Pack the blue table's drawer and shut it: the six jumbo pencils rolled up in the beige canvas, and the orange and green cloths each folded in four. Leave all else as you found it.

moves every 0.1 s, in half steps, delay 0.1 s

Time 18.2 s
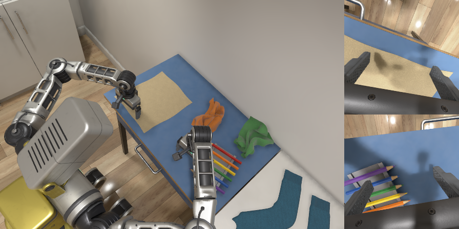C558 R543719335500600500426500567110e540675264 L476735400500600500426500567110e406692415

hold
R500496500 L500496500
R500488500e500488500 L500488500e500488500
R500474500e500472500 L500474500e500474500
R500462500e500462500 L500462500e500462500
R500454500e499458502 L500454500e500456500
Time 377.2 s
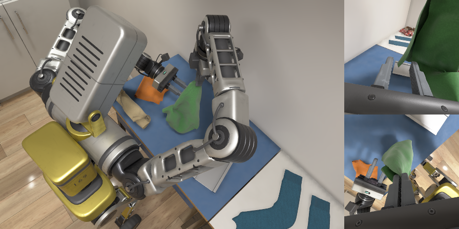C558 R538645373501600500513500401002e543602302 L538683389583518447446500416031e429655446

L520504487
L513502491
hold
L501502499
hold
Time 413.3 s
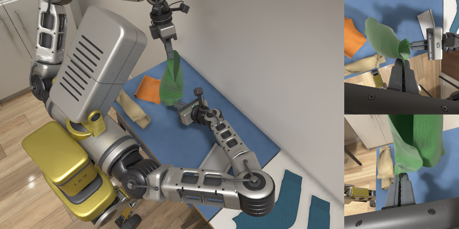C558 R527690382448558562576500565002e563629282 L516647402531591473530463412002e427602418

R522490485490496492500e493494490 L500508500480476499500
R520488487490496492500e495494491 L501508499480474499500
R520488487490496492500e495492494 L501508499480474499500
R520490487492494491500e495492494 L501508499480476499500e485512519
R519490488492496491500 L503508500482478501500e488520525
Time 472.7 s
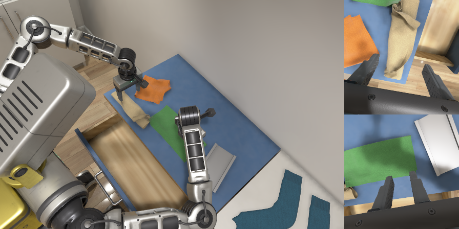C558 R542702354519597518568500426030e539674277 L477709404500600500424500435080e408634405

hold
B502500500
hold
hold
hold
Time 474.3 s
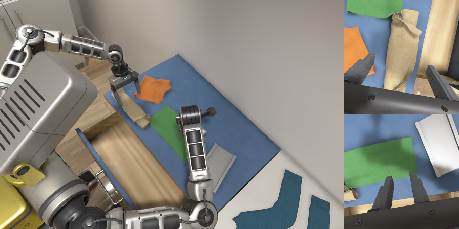C558 R542702354519597518568500426030e540674277 L476722407529590466423500436094e391655414

L498546504485500487500
L497558506
L498554504
L500542500
L500530500e507508499
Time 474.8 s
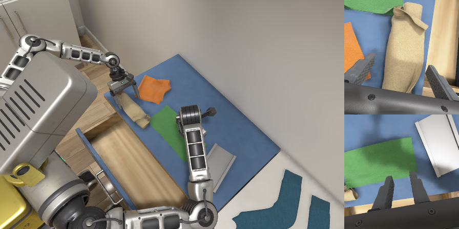C558 R542702354519597518568500426030e540674277 L476735408535584458423500436094e391665414

L500522500
L500514500
L500510500
L500506500
hold
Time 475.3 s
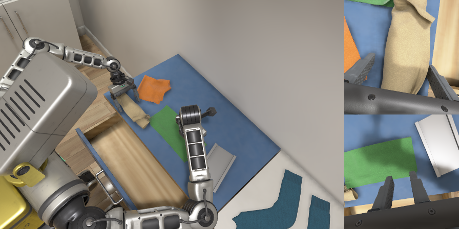C558 R542702354519597518568500426030e540674277 L476740408535584458423500436094e392666414

hold
hold
L500498500500500500497
hold
L500500500
L500500500500500500497
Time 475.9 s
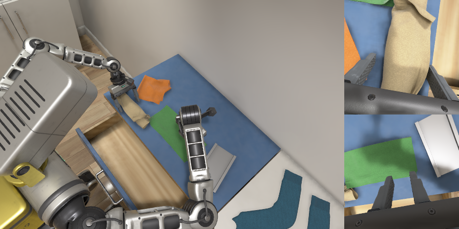C558 R542702354519597518568500426030e540674277 L476740408535584458423500436091e392666414

hold
L500500500500500500497
hold
L500500500500500500497
hold
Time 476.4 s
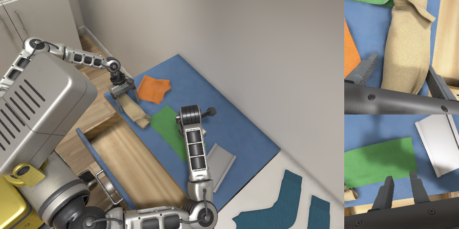C558 R542702354519597518568500426030e540674277 L476740408535584458423500436082e392666414

hold
L500500500500500500497
hold
L500500500500500500497
hold
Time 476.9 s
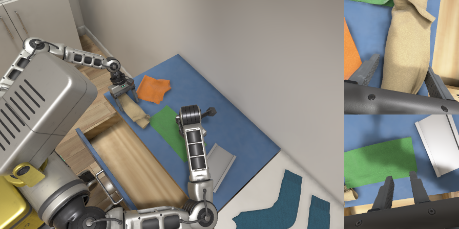C558 R542702354519597518568500426030e540674277 L476740408535584458423500436076e392666414

L500500500500500500497
hold
L500500500500500500497
hold
L500500500500500500497
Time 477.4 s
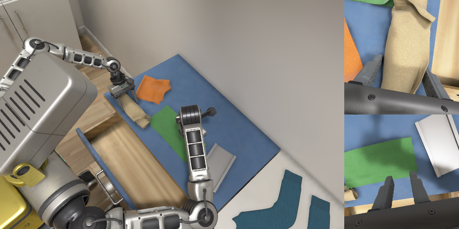C558 R542702354519597518568500426030e540674277 L476740408535584458423500436070e392666414

hold
L500500500500500500497
hold
L500500500500500500497
hold
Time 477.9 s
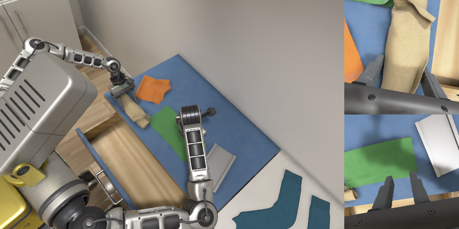C558 R542702354519597518568500426030e540674277 L476740408535584458423500436061e392666414

L500500500500500500497
hold
L500500500500500500497
hold
L500500500500500500497
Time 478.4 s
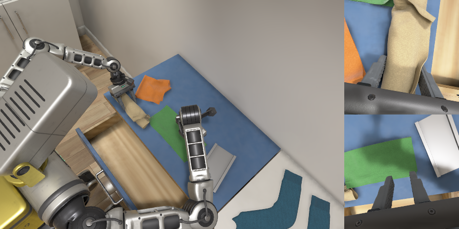C558 R542702354519597518568500426030e540674277 L476740408535584458423500436055e392666414

hold
L500500500500500500497
hold
L500502500500500500497
hold
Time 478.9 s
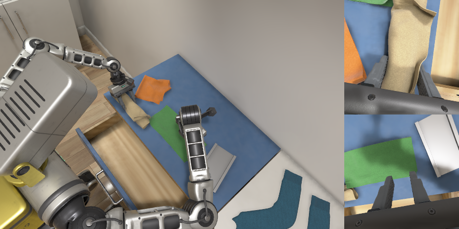C558 R542702354519597518568500426030e540674277 L476740408535584458423500436047e392666414

L500500500500500500497
hold
L500500500500500500497
hold
L500500500500500500497
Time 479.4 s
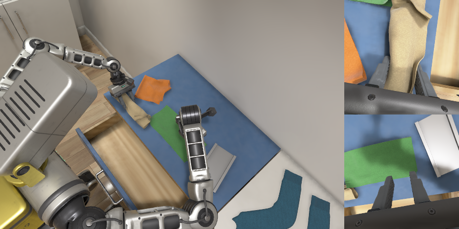C558 R542702354519597518568500426030e540674277 L476740408535584458423500436041e392666414

hold
hold
hold
hold
hold
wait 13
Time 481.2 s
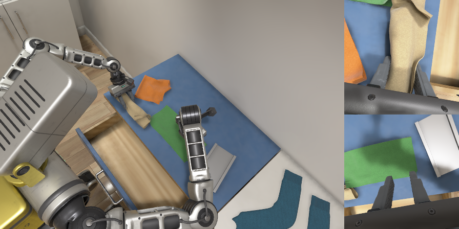C558 R542702354519597518568500426030e540674277 L476740408535584458423500436038e392666414

hold
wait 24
L500500500500500500497
hold
L500500500500500500497
hold
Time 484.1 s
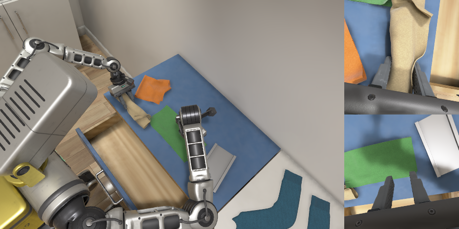C558 R542702354519597518568500426030e540674277 L476740408535584458423500436033e392666414

L500502500500500500497
hold
L500502500500500500497
hold
hold
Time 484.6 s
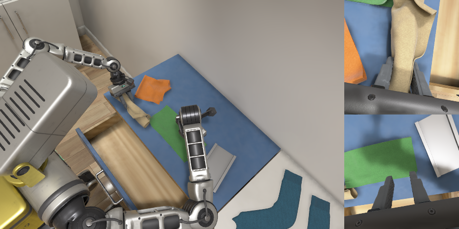C558 R542702354519597518568500426030e540674277 L476740408535584458423500436030e392666414

hold
hold
hold
hold
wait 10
L499496501
